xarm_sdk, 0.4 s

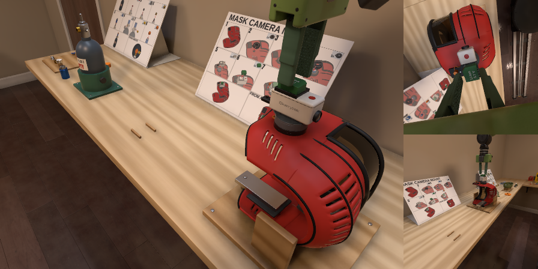R 782 -195 293, 1 0 -100, -90 43 0, 36. Camera 382 -217 462, 74 32 -59, 40 -92 1
arm.set_servo_cartesian([781.6, -195.4, 292.5, -179.8, 0.2, -115.4])
arm.set_gripper_position(294)

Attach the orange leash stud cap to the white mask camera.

arm.set_servo_cartesian([780.7, -195.1, 299.5, -179.8, 0.2, -115.4])
